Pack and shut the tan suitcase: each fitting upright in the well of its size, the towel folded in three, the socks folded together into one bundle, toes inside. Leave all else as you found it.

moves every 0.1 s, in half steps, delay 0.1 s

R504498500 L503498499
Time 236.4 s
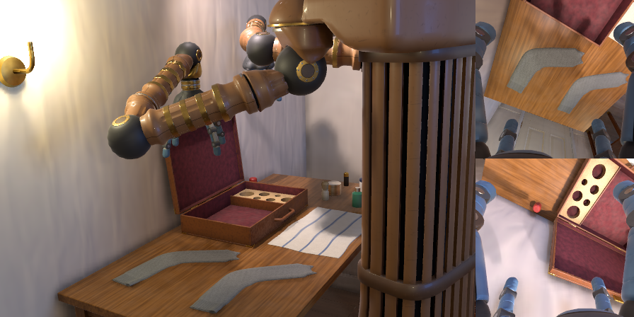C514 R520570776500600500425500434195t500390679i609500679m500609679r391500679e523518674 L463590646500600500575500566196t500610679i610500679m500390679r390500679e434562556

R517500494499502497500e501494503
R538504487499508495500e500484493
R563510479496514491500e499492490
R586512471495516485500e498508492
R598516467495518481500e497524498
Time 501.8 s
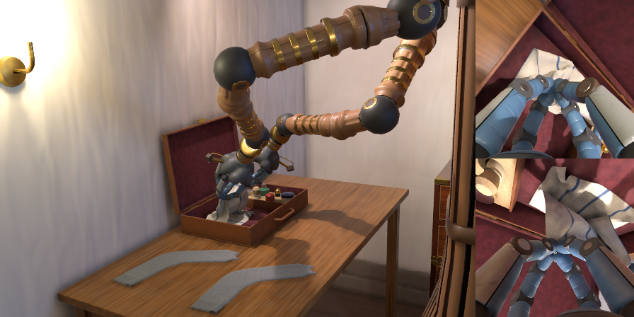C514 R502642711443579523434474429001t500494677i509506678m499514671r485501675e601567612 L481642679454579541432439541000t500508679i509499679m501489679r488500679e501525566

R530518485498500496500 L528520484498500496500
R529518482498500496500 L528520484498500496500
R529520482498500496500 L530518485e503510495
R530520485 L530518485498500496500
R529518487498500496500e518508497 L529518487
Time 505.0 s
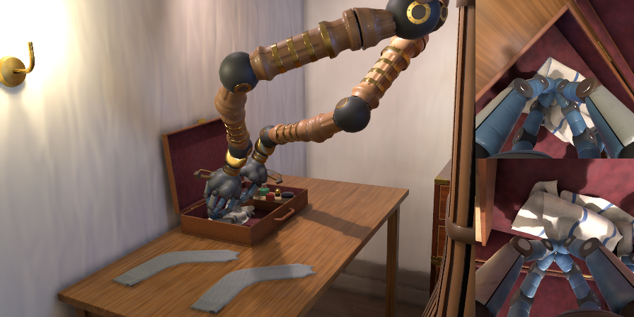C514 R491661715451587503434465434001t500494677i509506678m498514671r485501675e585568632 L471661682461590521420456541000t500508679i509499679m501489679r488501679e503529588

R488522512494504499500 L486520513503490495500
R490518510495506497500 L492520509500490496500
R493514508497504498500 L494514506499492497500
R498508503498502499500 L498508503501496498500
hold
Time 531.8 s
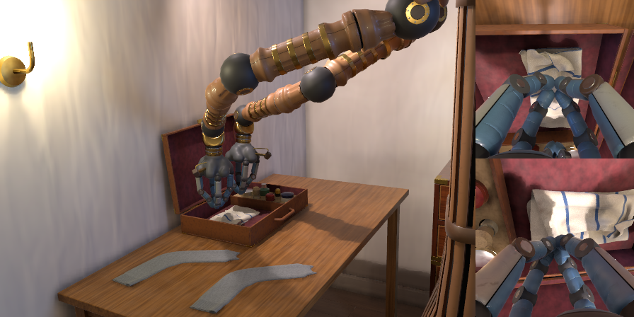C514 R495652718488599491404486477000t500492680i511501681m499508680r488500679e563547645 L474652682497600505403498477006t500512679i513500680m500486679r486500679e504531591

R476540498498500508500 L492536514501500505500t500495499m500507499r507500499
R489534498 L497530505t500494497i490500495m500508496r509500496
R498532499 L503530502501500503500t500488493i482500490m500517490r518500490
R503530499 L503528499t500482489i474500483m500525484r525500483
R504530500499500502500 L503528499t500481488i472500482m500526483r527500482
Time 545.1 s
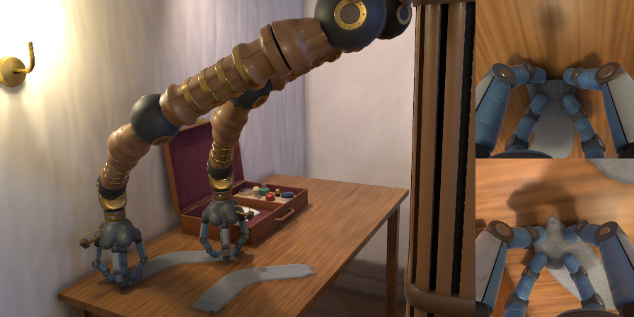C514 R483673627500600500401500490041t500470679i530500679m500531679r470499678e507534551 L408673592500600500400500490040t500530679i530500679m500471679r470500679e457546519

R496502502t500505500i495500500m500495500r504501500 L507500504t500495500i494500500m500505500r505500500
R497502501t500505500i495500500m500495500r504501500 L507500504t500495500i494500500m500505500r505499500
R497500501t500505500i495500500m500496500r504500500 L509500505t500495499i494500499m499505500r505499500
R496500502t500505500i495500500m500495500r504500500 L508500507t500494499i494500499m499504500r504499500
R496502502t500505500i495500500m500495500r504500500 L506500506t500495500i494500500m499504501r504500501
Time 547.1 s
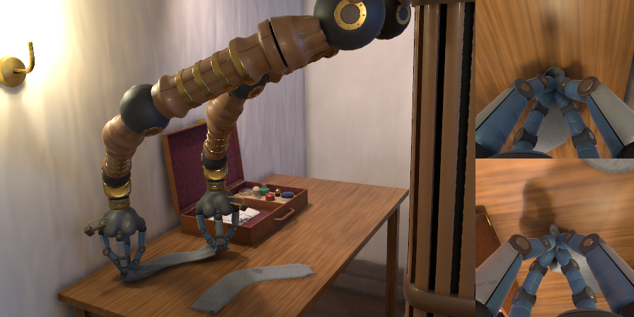C514 R479664626500600500401500490004t500489680i514500680m500512680r485501680e506528550 L411664594500600500400499490005t500511680i511500681m500487680r488500679e453540515

R502458497e499478490 L506456497
R501470498e498484496 L505470499
L503484499
R503496502
hold
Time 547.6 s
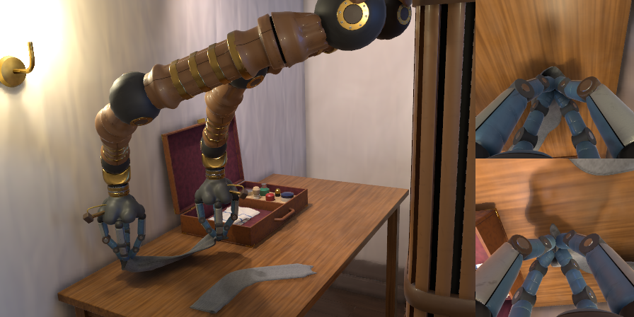C514 R479656625500600500401500490004t500489680i514500680m500513680r485501680e506521546 L412655593500600499400500490004t500511680i510499681m500487680r489499679e450533510

hold
hold
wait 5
R518498497500498500500 L523496492500498500500
R536496491500496500500 L543494481500496500500
R556492484500494500500 L564492470500494500500
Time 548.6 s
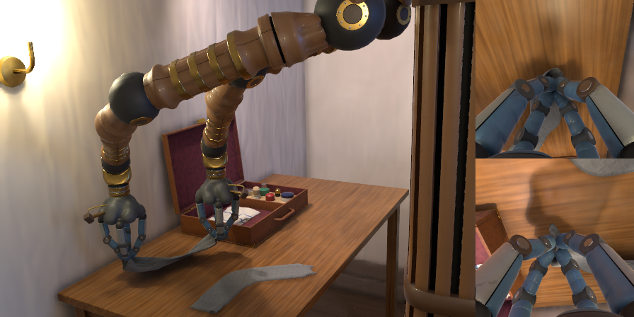C514 R480656625500600500401500489004t500489680i514500680m500513680r485501680e506521545 L414656592500600499401500489002t500510680i510499680m499488680r490498679e449533509

R569492480500492500500 L581490464500492500500
R576492481500492500500e523508469 L589490462500490500500
R576492481500492500500 L588492463501490498500
R576494481500490500500 L587492462499492497500
R576494481500490500500 L588494461498492499500
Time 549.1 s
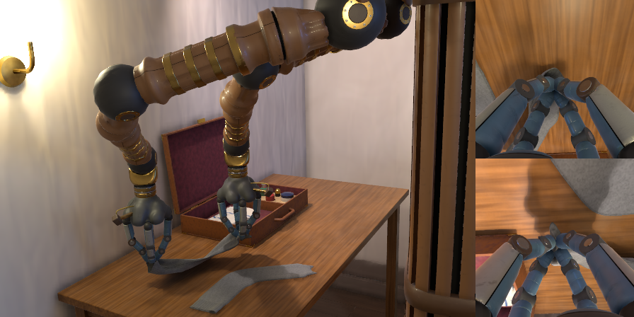C514 R498654619500600500402500482004t500489680i514501680m500513680r485501680e513521536 L435653582499600500402499482002t500510680i510499680m499488680r490498679e446528494

R575498479498492499500 L589498459498492499500
R573502473498494499500e530514469 L584500459499492497500
R566510469500494500500e535520467 L575508455499494497500
R556518463500496500500e534516469 L564516454498496499500
R548528456e533514471 L551528451
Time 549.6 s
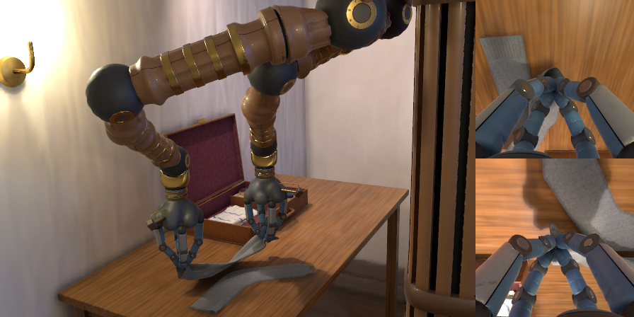C514 R518654612500600501403500474004t500489680i514501680m500513680r485501680e522525526 L457654570500600500403500475002t500510680i510499680m499488680r490498679e446527483

R543536451e539518469 L541538450
R539542453e560538461 L534540453
R538540459e563540463 L529538454
R536538466e556536472 L527538458
R533538471e555538477 L522538462
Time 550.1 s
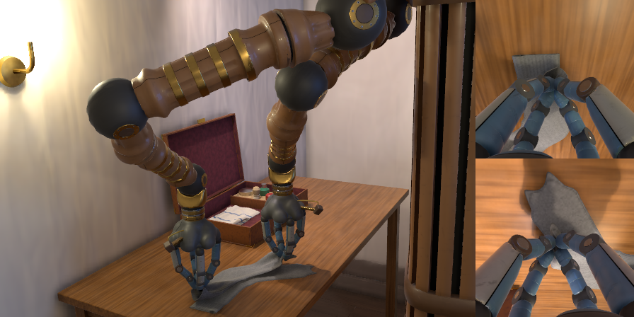C514 R529664600500600501403500474004t500489680i514501680m500513680r485501680e536532516 L468664557500600499403500474002t500510680i510499680m499488680r490498679e449533474

R526532478e559540479 L515530470
R521522484e555534481 L510520478
R511510493e533522491 L506510490
hold
R502500501
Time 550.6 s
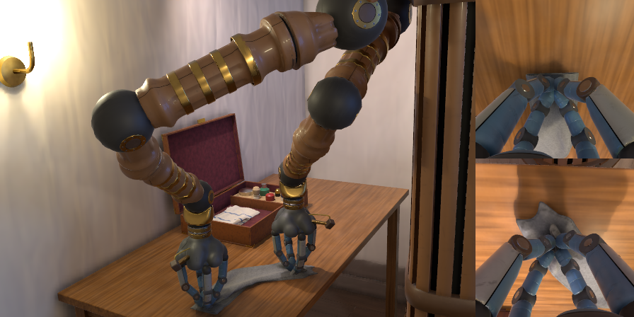C514 R535671594500600501403500474004t500489680i514501680m500513680r485501680e551541510 L472671549500600500403500474002t500510680i510499680m499488680r490498679e451538469

hold
hold
hold
R504500500t500519487i472499481m500474481r527499482 L503498499t500482488i471501480m501527481r524502483
R506500501t500502494i491499491m500493491r508499491e508506498 L502498497t500499496i494501493m501507492r505502493
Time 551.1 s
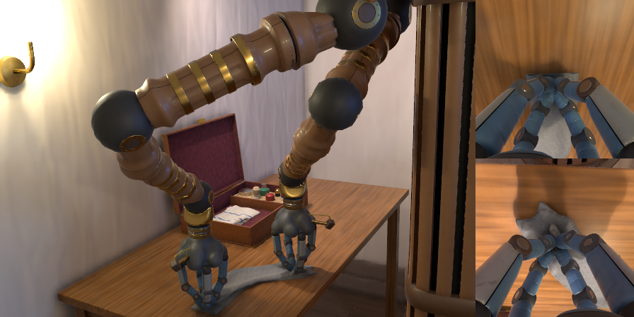C514 R535671594500600500403500474004t500489680i514501680m500513680r485501680e551541510 L472671549500600499403500474002t500510680i510499680m499488680r490498679e451538470

R511500502t500484500i513499498m500515498r487499498e515512497 L499498495t500518499i517501498m501480501r483502499
R512498503t500480500i521500499m500523500r480499500e518514497 L496498491t500524500i524500501m501480499r475501501
R515498502t500476501i524500501m500525502r477500502e523514497 L496498491t500524501i527499501m501475501r475501502
R513500501t500488500i514500502m500514502r487500502e523514497 L498500492t500511500i515500500m501487500r486500501
R511500502i505500501m500504501r496500501e517512498 L499500495t500503500m500494501r496500501
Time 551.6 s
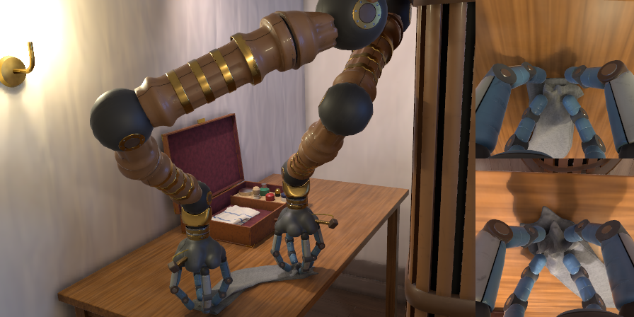C514 R538671594500600500403500474050t500465679i535500678m500535678r465500678e556544509 L470671547500600499403500474049t500535679i533500679m500467678r466500678e451537468

R508496502i500500501e510508499 L499496497i501500500
R503476502t500501500i499500500e503492495 L501482498m500501500
R502454504i499500500e496476491 L503466499m500501500
R502426513e487464490 L502446501
R499410525e478464494 L502430501
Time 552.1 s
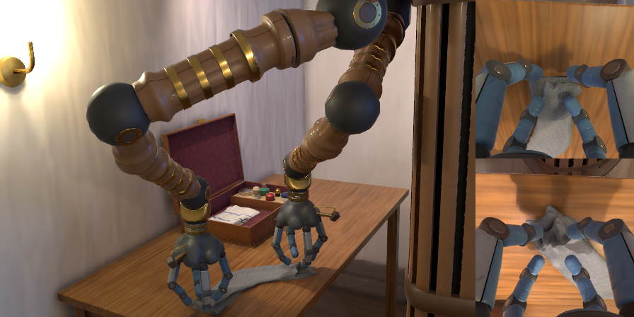C514 R539664595500600500403500474053t500464679i536500679m500536679r464500679e559543507 L470666546500600499403500474053t500536679i536500679m500464679r464500679e451534466

R493410547e463480508 L503424502
R490420568e449502528 L503428502
R488430581e438516543 L501442503
R489438586e433524551 L501458503
R488440588e431528559 L503478502
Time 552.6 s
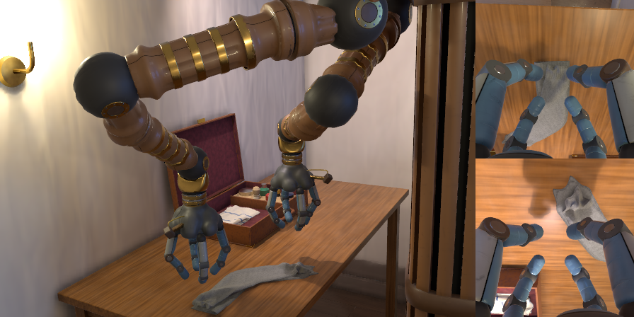C514 R536641611500600500404500474052t500464679i536500679m500536679r464500679e549540511 L470648546500600500403500474053t500536679i536500679m500464679r464500679e448521463

R490440585e433526563
R492450569e446520557
R496464551
R500482528
hold
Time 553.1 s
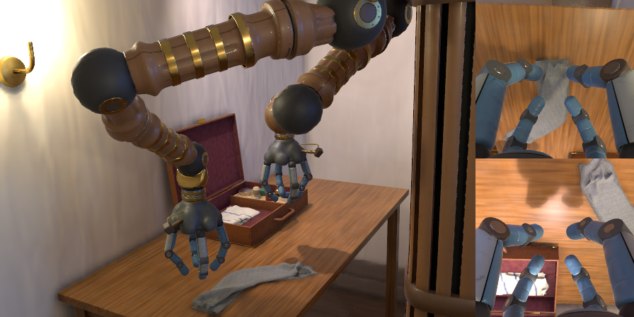C514 R533628629500600500403500474052t500464679i536500679m500536679r464500679e533546525 L470646546500600499403500474053t500536679i536500679m500464679r464500679e448519462

hold
R502500501
hold
hold
R502500504
R502500504
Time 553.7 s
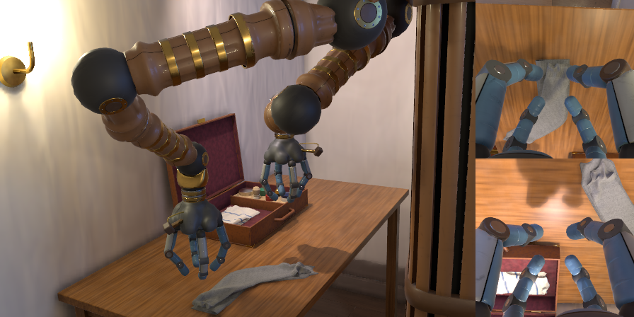C514 R533628629500600500403500474052t500464679i536500679m500536679r464500679e532546526 L470646546500600499403500474053t500536679i536500679m500464679r464500679e448519462

L502498501
R502500501
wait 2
Lt500503501i505500502m500496501r494500502
Lt500521506i522500506m500479505r470500507
Lt500544507i573500500m500453506r439500503
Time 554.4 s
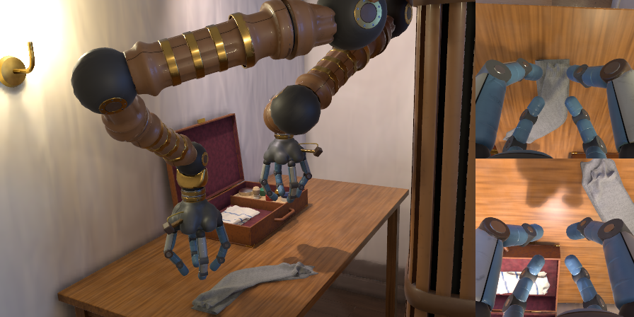C514 R533628629500600500403500474052t500464679i536500679m500536679r464500679e532546526 L470646546500600499403500474057t500539680i539500680m500462680r460500681e448519462

Lt500559500i595500482m500442500r416500487
Lt500547494i578500474m500448494r431500480
Lt500529493
Lt500514496i516500488r476500483
Lr486500489
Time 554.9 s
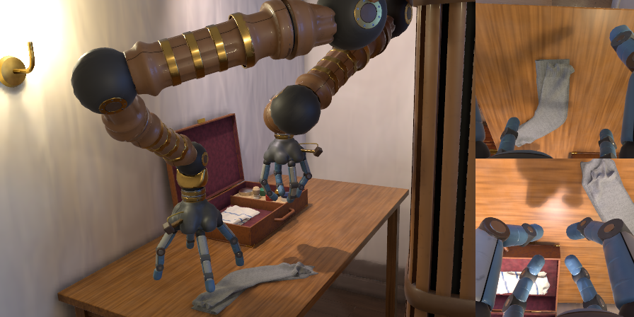C514 R533628629500600500403500474052t500464679i536500679m500536679r464500679e532546526 L470646546500600499403500474196t500608680i641500662m500393680r367500668e448519462

Li503500497r490500492
Lt500498500
L497500494500502500500t500491500i501500499m500506500
L486504480500506500500t500486500m500511500
L472510461500512500500t500488500m500512500
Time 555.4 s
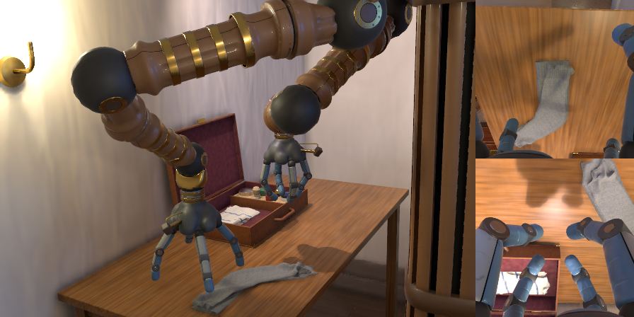C514 R533628630500600500403500474052t500464679i536500679m500536679r464500679e532546526 L469646545500600499403500475191t500605679i646500658m500395679r354500657e448519462

L460514445500518500500t500492500m500511500
L459514444500518500500t500495500m500511500
L468510456500514500500t500495500m500511500e516504452
L482506471500508500500t500494500m500511500e517516459
L495502488t500493500m500511500e508510482
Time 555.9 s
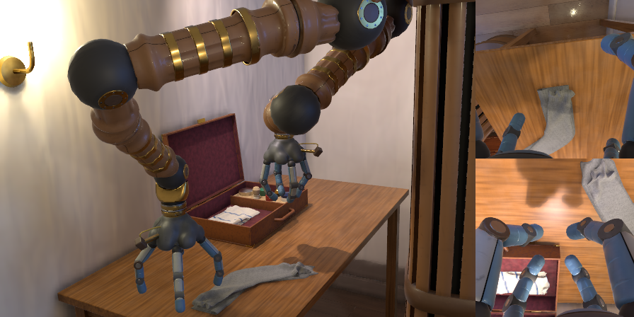C514 R533628629500600500403500474052t500464679i536500679m500536679r464500679e532546526 L459650532501600500401501489159t500591679i646500657m500413679r354500657e450516451

Lt500492500m500511500
Lt500492500m500512500
Lt500492500m500512500
Lt500492500m500512500
Lt500492500m500512500
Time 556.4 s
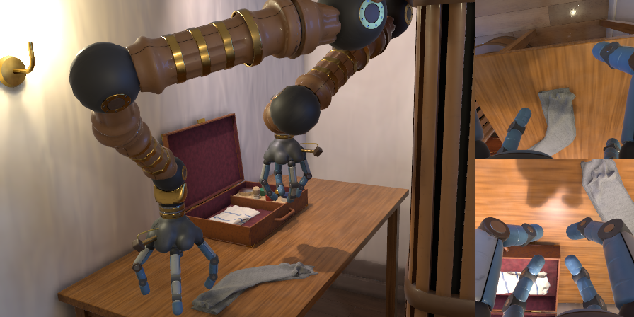C514 R533628630500600500403500474052t500464679i536500679m500536679r464500679e532546526 L458650531500600500401500490128t500579679i646500657m500431679r354500657e451517449

Lt500492500m500512500 B500499500
Lt500491500m500512500 B497494500
Lt500488500m500512500 B493486500
Lt500488500m500513500 B489477500
Lt500488500m500513500 B486468499
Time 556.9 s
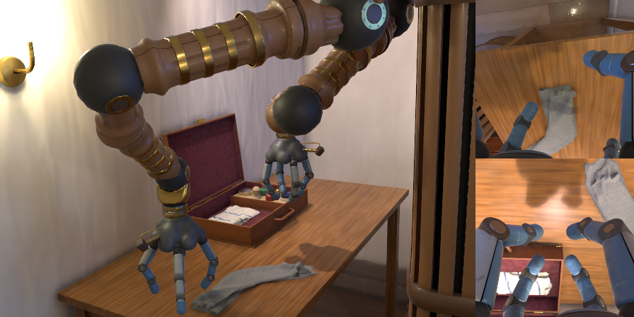C514 R535628632500600501403501474052t500464679i536500679m500536679r464500679e535546528 L461651534501600500401501490094t500563679i646500657m500449679r354500657e454517451

Lt500488500m500513500 B482461499
Lt500488500m500506500 B478454500
Lt500488500m500506500 B476448500
Lt500488500 B474444499
Lt500499500m500503499 B473442499
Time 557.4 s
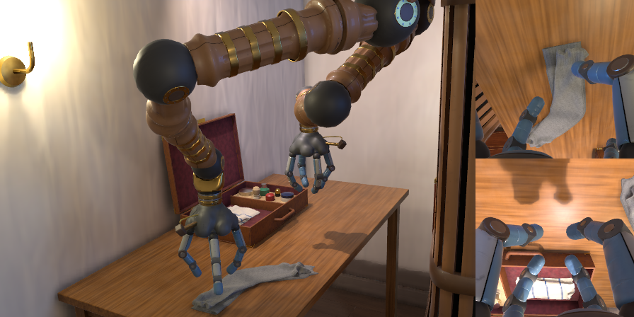C514 R557628651500600500403500474052t500464679i536500679m500536679r464500679e553546546 L482650553500600500401500490061t500543679i646500657m500463679r354500657e472517468

Lt500494498i497500503m500511496r502500502 B472441499
Lt500496500i500500501m500501500r501500500 B472441499
Lm500498501 B473442499
Lt500500501i501500499m500496501r499500499 B474444499
Lt500498500m500497500r495500496 B476449500
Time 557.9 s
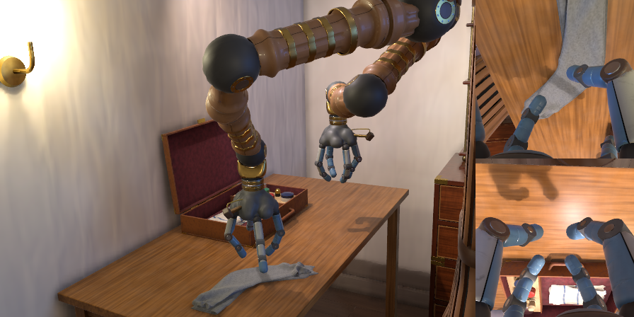C514 R584628675500600500403500474052t500464679i536500679m500536679r464500679e580546570 L509650577500600500400500490050t500537679i645500658m500467679r359500662e499517493

Lm500499500r495500496 B479455500
B482461499
Li503500497 B485469499
B490477500
B494486500
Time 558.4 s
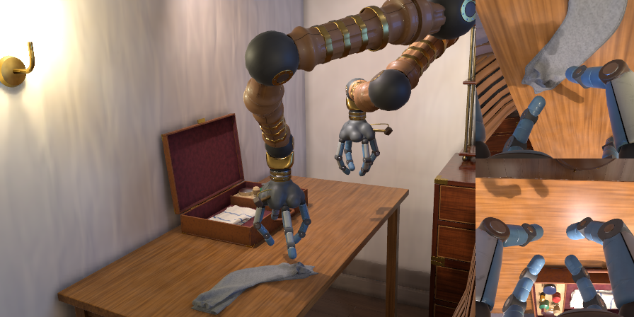C514 R603628692500600500403500475052t500464679i536500679m500536679r464500679e600546587 L528650594500600499400500491050t500535679i644500660m500465679r355500659e519517510

hold
hold
L500502496 B500500500
L502516497
L505534499
